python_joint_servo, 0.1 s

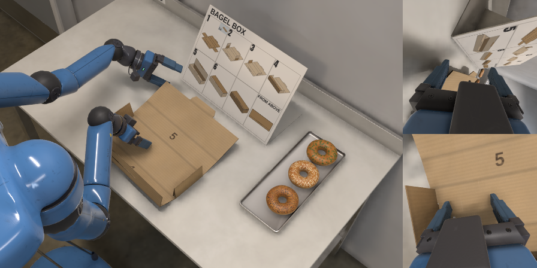R joints -44 15 87 -22 -81 47, 515 85 20, 50 -3 -86, -6 -100 0, 93. L joints 10 41 38 64 -63 1, 754 148 74, 50 -73 -47, 26 -39 88, 94. Torso joints 681. Base. Camera -57 -720 1356, 44 39 -81, 67 -74 0
right.servo_j([-0.760, 0.257, 1.521, -0.384, -1.412, 0.815])
right.gripper.move(0.093)
left.servo_j([0.166, 0.716, 0.661, 1.117, -1.094, 0.026])
left.gripper.move(0.094)
torso.move(0.681)
base.move(0.000, 0.000, 0.000)

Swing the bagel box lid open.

right.servo_j([-0.755, 0.259, 1.497, -0.379, -1.391, 0.817])
left.servo_j([0.168, 0.732, 0.649, 1.112, -1.126, 0.020])
